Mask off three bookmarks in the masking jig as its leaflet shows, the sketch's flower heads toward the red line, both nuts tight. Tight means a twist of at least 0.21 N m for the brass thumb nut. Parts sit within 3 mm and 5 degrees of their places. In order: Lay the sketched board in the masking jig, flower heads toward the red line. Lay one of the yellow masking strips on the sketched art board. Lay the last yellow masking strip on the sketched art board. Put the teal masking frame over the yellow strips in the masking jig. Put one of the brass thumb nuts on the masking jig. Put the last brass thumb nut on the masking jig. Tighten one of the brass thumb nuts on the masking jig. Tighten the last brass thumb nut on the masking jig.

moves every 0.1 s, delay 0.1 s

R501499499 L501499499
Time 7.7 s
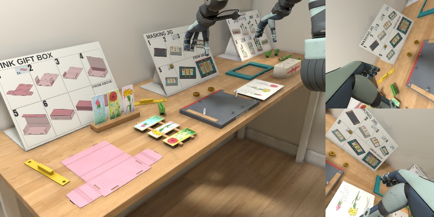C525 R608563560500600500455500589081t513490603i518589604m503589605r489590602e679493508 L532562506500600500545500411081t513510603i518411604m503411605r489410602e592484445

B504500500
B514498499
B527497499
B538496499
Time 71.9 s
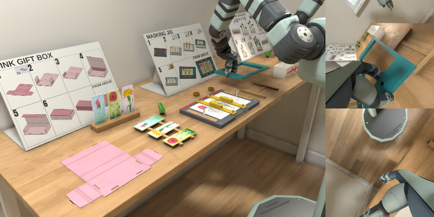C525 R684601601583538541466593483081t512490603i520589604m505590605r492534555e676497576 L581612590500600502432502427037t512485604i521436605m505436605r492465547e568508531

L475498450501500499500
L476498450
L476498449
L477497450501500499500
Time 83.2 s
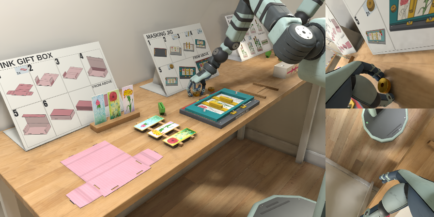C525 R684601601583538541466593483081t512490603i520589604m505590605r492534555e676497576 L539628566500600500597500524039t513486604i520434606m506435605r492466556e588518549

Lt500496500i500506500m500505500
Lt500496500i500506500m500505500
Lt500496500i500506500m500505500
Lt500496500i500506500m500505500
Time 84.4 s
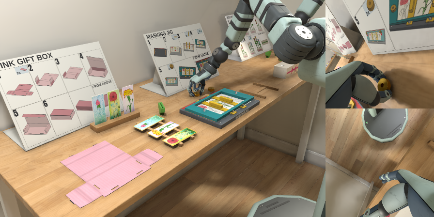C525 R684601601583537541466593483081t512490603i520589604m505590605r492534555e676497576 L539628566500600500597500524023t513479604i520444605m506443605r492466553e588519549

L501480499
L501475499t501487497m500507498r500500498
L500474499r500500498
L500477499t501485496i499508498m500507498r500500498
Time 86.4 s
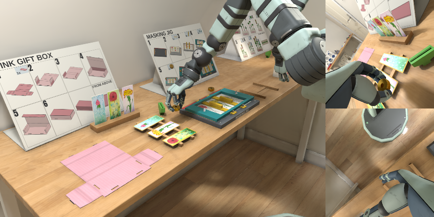C525 R640600566568537563473593475081t512490603i520589604m505590605r492534555e642497543 L511613492500600500586500550022t513479604i519445606m505443605r492464547e569507489

B485519526
hold
hold
hold
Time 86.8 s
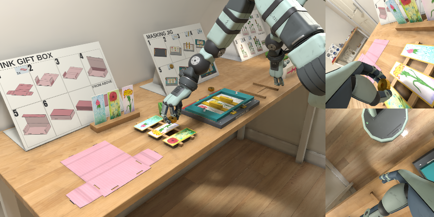C525 R632600557563537568474593473081t512490603i520589604m505590605r492534555e634497532 L508613474500600501583500556022t513479604i519445606m505443605r492464547e566507471

hold
hold
hold
hold
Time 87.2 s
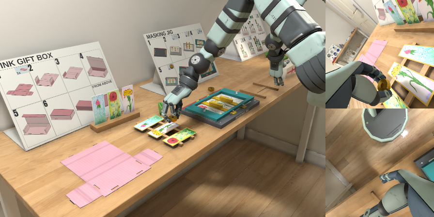C525 R633601558564537567474593473081t512490603i520589604m505590605r492534555e634497532 L509613476500600500583500556022t513479604i519445606m505443605r492464547e566507471

hold
hold
hold
R484501504495504505500i500499500
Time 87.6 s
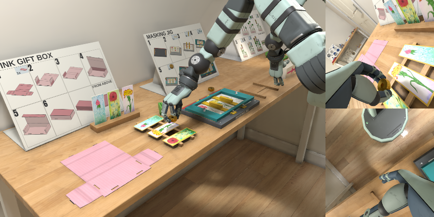C525 R633601558564538567474593473081t512490603i520589604m505590605r492534555e634497532 L509613476500600500583500556022t513479604i519445606m505443605r492464547e565507471

R466503511489508511500t500504501i500496501m500496500
R452505518484511517500t500507501i500493501m500492500
R444507521482512521500t500510501i500491501m500490500
R441508521483513523500t500511500i500490500m500489500
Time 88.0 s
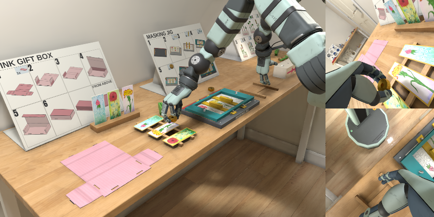C525 R620603562563555555459584464080t512493604i520585605m505586605r492534555e638499539 L509613476500600500583500556022t513479604i519445606m505443605r492464547e565507471

R442508520484514524500t500511500i500490500m500489500
R441508520485514525500t500503500i500499500m500498500
R441508521486514526500t501517499i500492500m500491499r500500498
R441509521487514527500t500504500i500498500m500498500r500501500
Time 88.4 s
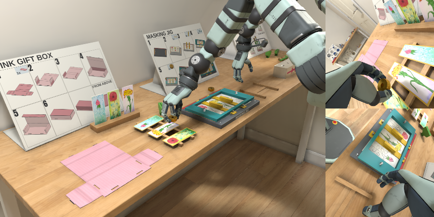C525 R595607570547584527427555459056t512505604i520574606m505574605r492534555e642510553 L509613476500600500583500556022t513479604i519445606m505443605r492464547e566507471

R442509520489514527500i500497500m500496500r500500501
R449509517491512524500i500499500r500500501
R457507513493510521500e500537516
R468505508496508516500e498530511 Lt500483495i499509497r500499500
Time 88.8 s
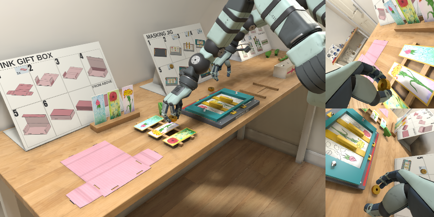C525 R568612580514599504406514470048t512510604i520571606m505570605r492534556e643525563 L509613476500600500583500556022t513479604i519445606m505443605r492464547e566507471

R478503505497506512500
R488501501
hold
hold
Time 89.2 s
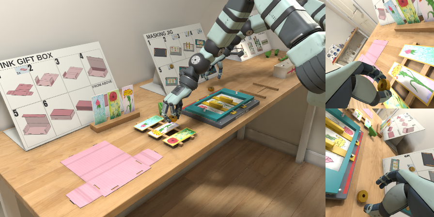C525 R560614582501600500403501477048t512509604i520570606m505570605r492534556e643534567 L509613476500600500583500556022t512479604i520445605m505443605r492464547e566507471

hold
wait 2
R500499498
R500499497
hold
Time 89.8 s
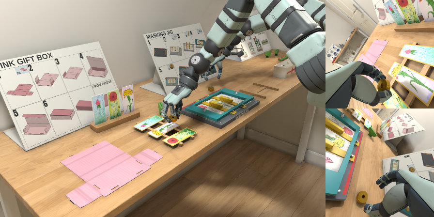C525 R559614582500600500403500477048t512509604i520570606m505570605r492534556e643534567 L509613476500600500583500556022t512479604i520445605m505443605r492463547e566507471

hold
hold
R500507499
R499516499
R499523499 Lt502483495m500509496
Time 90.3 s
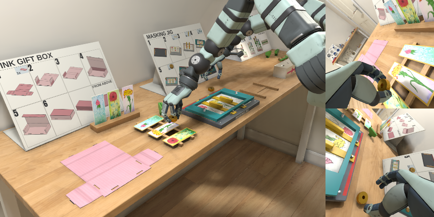C525 R559615581500600500403500476048t512509604i520570606m505570605r492534556e642534567 L509613476500600500583500556022t512479604i520445605m505443605r492463547e566507471

R499524499
R499522499
R500519498
R501511498
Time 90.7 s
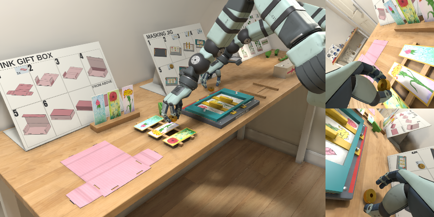C525 R558624581500600500403500476048t512509604i520570606m505570605r492534556e640540567 L509613476500600500583500556022t512479604i520445605m505444605r492463547e566507471

R501504499
hold
hold
Rt500502500i500499500m500498500
Rt500505500i500496500m500495500
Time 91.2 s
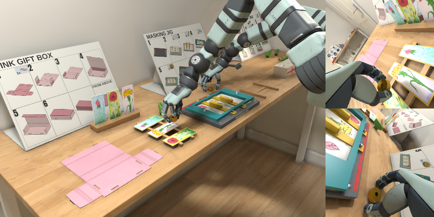C525 R558627581500600500403500476048t512509604i520570606m505570605r492534556e639543567 L509613476500600500583500556022t512479604i520445605m505444605r492463547e566507471

Ri500496500m500495500
Rt500505500i500495500m500495500
Rt500504500i500495500m500495500
Rt500504500i500494500m500495500
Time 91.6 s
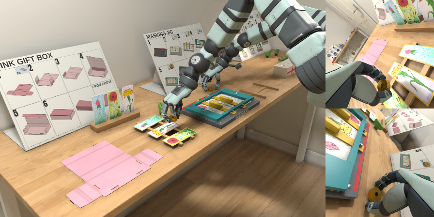C525 R558628581500600500403500476037t513514605i520565606m505564605r492534556e639543567 L509613476500600500583500556022t512479604i520445605m505444605r492463547e566507471

Rt500504500i500494500m500495500
Rt500504500i500494500m500495500
Rt500504500i500494500m500495500 Lt503483495
Rt500505500i500494500m500495500
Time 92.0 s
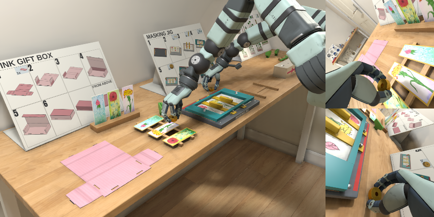C525 R558627581500600500403500476027t513518605i520558606m505558605r492534556e639543567 L509613476500600500583500556022t512479604i520445605m505444605r492463547e566507471

Rt500501500i500498500m500499500
Rt501508498i500496498m500497498r500500499
Rt501515496i499493498m500494497r500500497
Rt502520494i499491497m500491496
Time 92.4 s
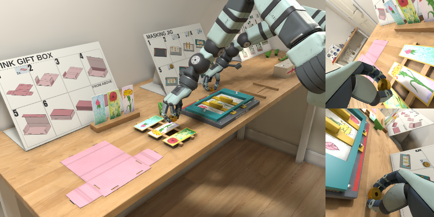C525 R558627581500600500403500476024t513519605i520556605m505556605r492534555e639542567 L509613476500600500583500556022t513479604i520445605m505444604r492463547e566507471

Rm500492497
R501498499i499489497m500491497r500500498
R501494498r500500498
R501489498i498489497r500500498
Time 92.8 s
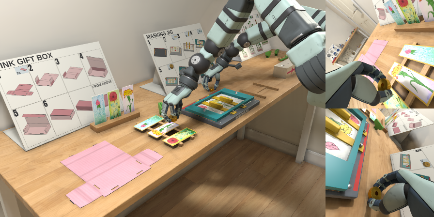C525 R559627581500600500403500476022t513521604i521556605m506556605r492534552e639542567 L509613476500600500583500556022t513479604i520445605m505444604r492463547e566507471

R500481499
R500476499m499491497r500500498
R500475499 Lt500483495
R501479498
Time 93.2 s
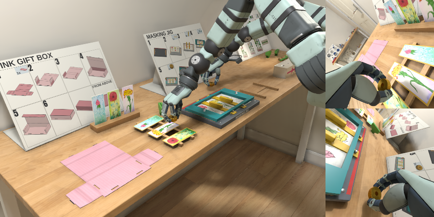C525 R558620581500600500403500476022t513521604i520556605m505555605r492534550e640538567 L509613476500600500583500556022t513479604i520445605m505444604r492463547e566507471

R501484499r500501498
R501488499
hold
hold
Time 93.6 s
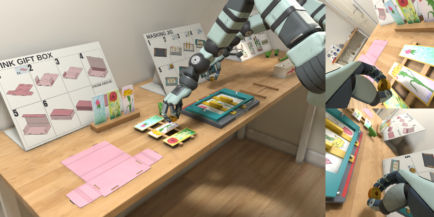C525 R558614581500600500403500477022t513521604i520556605m505555605r492535548e642534566 L509613476500600500583500556022t513479604i520445605m505444604r492463547e566507471

Rr500501499
hold
R501498498500499500500 L502499501
R504497495500491500500 L510496509500503500500
R508495491500482501500 L520493520500506500500e510496503
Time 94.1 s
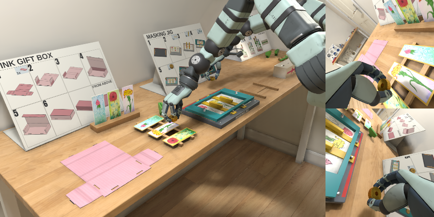C525 R559614581500600500403500476022t513521604i520556605m505555605r492536547e642533566 L509613476500600500583500556022t513479604i520445605m505444604r492463547e566507471

R511494487500473501500 L530491529500509500500e512494502
R513493484500468500500 L535490535500511500500e509494500
R514493482500465500500 L536489538500512500500e507496500
R514493482500465500500 L536489538500511500500e506498501
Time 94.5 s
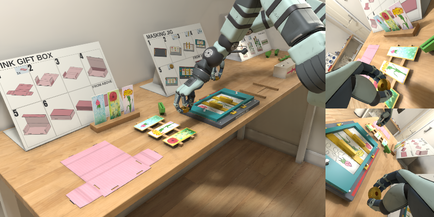C525 R563611576500600500421500439022t513521604i520556605m505555605r492536547e641533565 L522609489500600500590500543022t513479604i520445605m505444604r492463547e571504472

R513494482500465500500 L536488538500511500500e508500504
R513493483500465500500 L535489537500511500500e507502506
R514493483500465500500 L529495529501509500500e506505508
R514493482501465500500 L521502520501507500500e502508509
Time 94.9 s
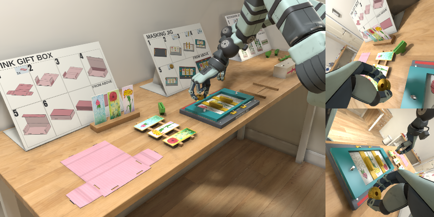C525 R568609569499600500461499408022t513521604i520556605m505555605r492536547e636532562 L536604505500600500596500529022t513479604i520445605m505444604r492463547e574503473

R513493482501465499500 L512506510e496510507
R512492482500466499500 L504506503e492509504
R512493482500465500500 L500504499500500499500
R513493481500465500500
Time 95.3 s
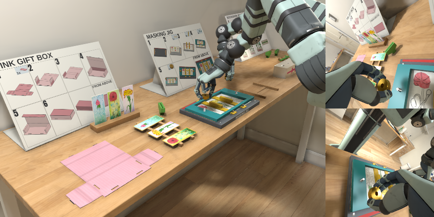C525 R574606562500600500510500401022t513521604i520556605m505555605r492536547e629529557 L540607509500600500597500524022t513479604i520445605m505444604r492463547e574506475

R514493482500465499500
R514494483500466499500
R512498485500471500500
R509503488500477500500
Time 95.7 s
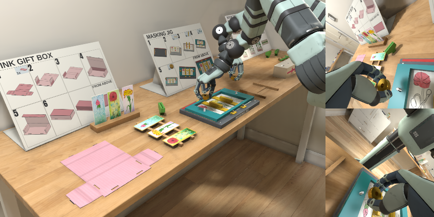C525 R579604555500600500557500418022t513521604i520556605m505555605r492536547e622524548 L540607509500600500597500524022t513479604i520445605m505444604r492463547e573506475

R506506493500487500500
R503507497
R501504499 Lt501482495m500508498
hold
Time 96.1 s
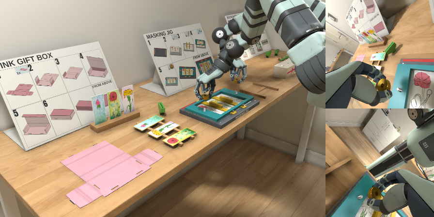C525 R581607553500600500569500428022t513521604i520556605m505555605r492536547e618523543 L540607509500600500597500524022t513479604i520445605m505444604r492463547e573506475

hold
hold
R502503499 L501504500
R503508499 L502508502
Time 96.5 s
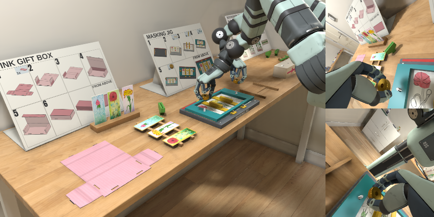C525 R581607553500600500569500428022t513521604i520556605m505555605r492536547e618523543 L540607509500600500597500524022t512479604i520445605m506443605r492463547e573506475

R503512499 L502512503e493514508
R502514500 L501514502e487516507
R501513499 L500514500e489515506
R501510499 L500511499
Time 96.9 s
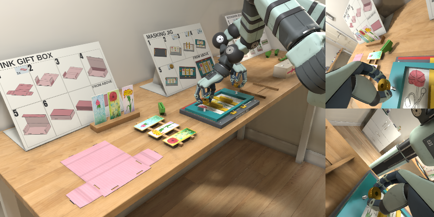C525 R582612553500600500569500428022t513521604i520556605m505555605r492536547e617525543 L541612511500600500597500524022t512479604i520445605m506443605r492463547e571511477

R501507499 L501508499
R501505499 L501505499
R501503499 L501503499
R501502499 L500502499
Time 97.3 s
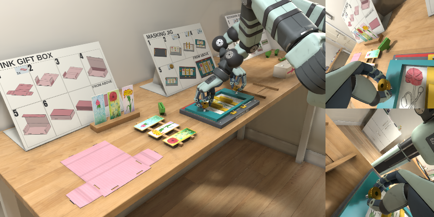C525 R581615553500600500569500428022t513521604i520556605m505555605r492536547e616528543 L541616511500600500597500524022t512479604i520445605m506443605r492463547e569514479

R501501499 L500502499
R501502499 L500502499
R501503498 L501503499
R501504498 L501503499
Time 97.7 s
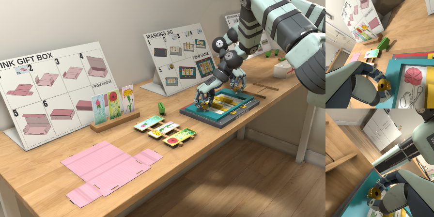C525 R582616553500600500569500428022t513521604i520556605m505555605r492536547e616529543 L541617511500600500597500524022t512479604i520445605m506443605r492463547e569515480

L501502499
hold
hold
hold
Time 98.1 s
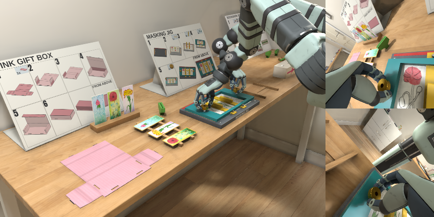C525 R582618553500600500569500428022t513520604i520555605m505555605r492536547e615529543 L541618511500600500597500524022t512479604i520445605m506443605r492463547e569516480

R501501499 L501502499t503483495i499508498m499509496
R501504499500502500500 L501504499500502500500
R500503499500512500500 L501503499500512500500
R500501498500525500500 L501501499500526500500
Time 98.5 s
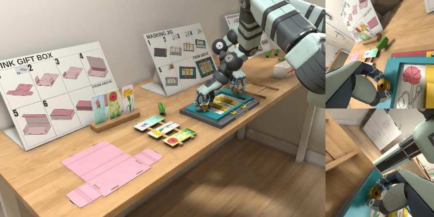C525 R582619553500600500567500426022t513520604i520555605m505554605r492536547e615530543 L541619511500600500598500522022t512479604i520445605m505444605r492463547e569516480

R501501498500540500500 L501501500500541500500
R501501499500551500500 L502501500500551500500
R500501499500554500500t501520495m500494498e542492533 L502501500500553500500
R500501499500552500500 L502502499501552499500e469490466
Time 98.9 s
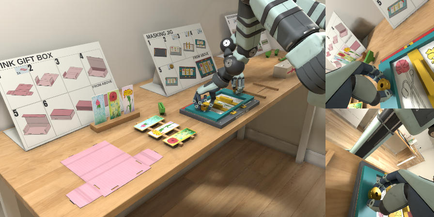C525 R582619553500600500514500401022t512519604i520554605m505554605r492536547e625528553 L541619511500600499593500463022t514479604i520445605m505444604r492463547e565511474

R501500499500549500500 L502502499501549499500t500483495e478491471
R501501499500547500500 L502501499501547500500e481496475
R501501500500548500500 L502501499500548500500
R501501500500549500500 L501501499500550499500
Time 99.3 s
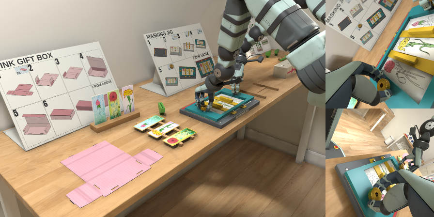C525 R581619553500600501447500415022t511519604i520554605m505554605r492536547e642524563 L541619510499600500548500412022t513479604i520445605m505444604r492463547e556506462

R501501500500551500500 L501501499500552499500
R501501500500554501500t505520494 L501501499501555500500
R501501500500556501500 L501501499501557500500
R502501500499557500500e494494495 L501501499500557500500
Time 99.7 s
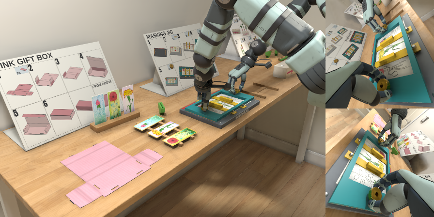C525 R581619553500600501404500474022t510520604i520554605m505555605r492536547e654521565 L541619510499600500475500403022t513479604i520446605m505444604r492463547e545511453

R502501500499555500500e480494490 L501501498500555500500
R502501499500551500500e466493483 L501501499500551499500t499482495m500507498
R502501499501547500500 L500501499500548499500
R502501499501545500500 L500501499500546500500
